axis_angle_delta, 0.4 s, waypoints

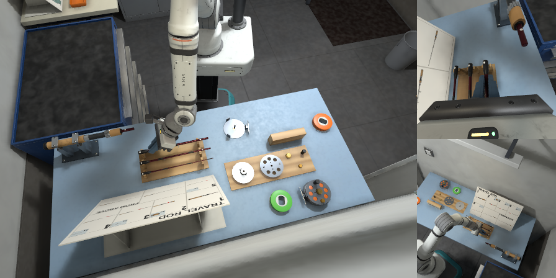R 554 -189 59, 27 -61 -74, -96 -24 -15, 8. Base. Camera 870 23 866, -41 0 -91, -1 100 1

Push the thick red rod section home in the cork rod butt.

position: -2.8 -3.9 7.4; rotation: 0.23 -0.97 0.02 8.5; gripper: 0.0
base: 0.0 0.0 0.0
